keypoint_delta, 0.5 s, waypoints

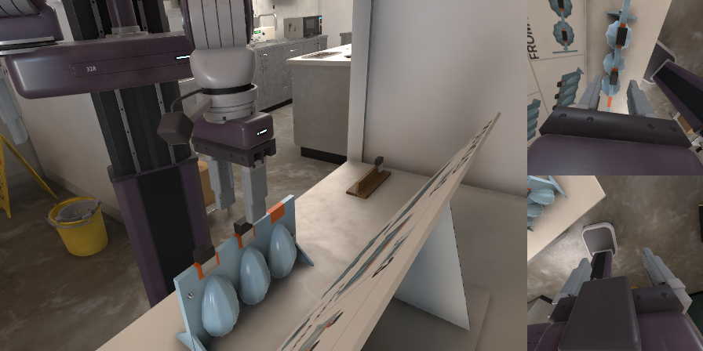R -345 103 349, 0 100 0, -88 0 -47, 94. L -48 223 375, 0 100 -1, -76 0 65, 46. Base. Camera 388, -3 44 90, 100 7 0

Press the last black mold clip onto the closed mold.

R501500501499500499499500499 L589510609494500508510500496 B500500500
